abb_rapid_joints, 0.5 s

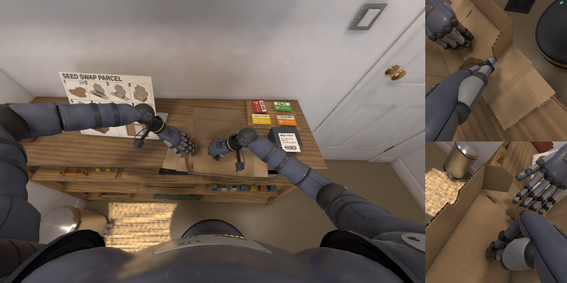R joints 29 26 -52 100 55 -63 -37, 451 -19 836, 12 -1 -99, 12 99 1, 0, tips 11 46 123, 21 43 123, 4 52 125, -13 51 122, -28 53 110. L joints 84 45 -115 94 101 -45 -61, 490 194 865, 13 25 -96, 16 95 27, 27, tips 55 -104 74, 26 -141 100, 5 -152 104, -18 -143 100, -40 -123 85. Torso joints 764. Base. Head 0 56. Camera 119 0 1463, 56 0 -83, 0 -100 0
T_ROB_R: MoveAbsJ [29.2,26.2,-52.1,99.9,54.6,-62.9,-37.1], vmax, fine, tool0;
T_ROB_R: g_MoveTo 0.0;
T_ROB_R: Set_thumb [11.3,46.2,123.0];
T_ROB_R: Set_index [20.9,43.2,123.0];
T_ROB_R: Set_middle [4.2,51.9,125.2];
T_ROB_R: Set_ring [-12.7,50.8,122.0];
T_ROB_R: Set_little [-28.0,53.0,109.7];
T_ROB_L: MoveAbsJ [84.3,44.6,-115.1,94.1,101.5,-44.9,-60.9], vmax, fine, tool0;
T_ROB_L: g_MoveTo 27.4;
T_ROB_L: Set_thumb [55.4,-104.2,74.1];
T_ROB_L: Set_index [26.4,-141.2,100.0];
T_ROB_L: Set_middle [4.9,-152.0,104.0];
T_ROB_L: Set_ring [-17.8,-143.2,99.9];
T_ROB_L: Set_little [-39.7,-123.2,84.9];
Set_torso [763.8];
Set_base [0.0,0.0,0.0];
Set_head [0.0,55.9];

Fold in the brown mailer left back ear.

T_ROB_R: MoveAbsJ [28.8,25.8,-52.6,98.3,55.0,-62.4,-38.0], vmax, fine, tool0;
T_ROB_R: Set_thumb [17.0,63.0,116.0];
T_ROB_R: Set_index [20.3,40.1,120.4];
T_ROB_R: Set_middle [4.8,44.8,122.2];
T_ROB_R: Set_ring [-12.7,50.7,122.0];
T_ROB_R: Set_little [-27.5,53.5,109.7];
T_ROB_L: MoveAbsJ [83.6,42.3,-114.2,92.3,103.7,-47.0,-61.5], vmax, fine, tool0;
T_ROB_L: g_MoveTo 25.9;
T_ROB_L: Set_thumb [55.4,-104.3,74.1];
T_ROB_L: Set_index [26.6,-143.7,96.2];
T_ROB_L: Set_middle [3.9,-150.5,104.8];
T_ROB_L: Set_ring [-17.8,-146.7,94.7];
T_ROB_L: Set_little [-39.8,-123.1,84.5];
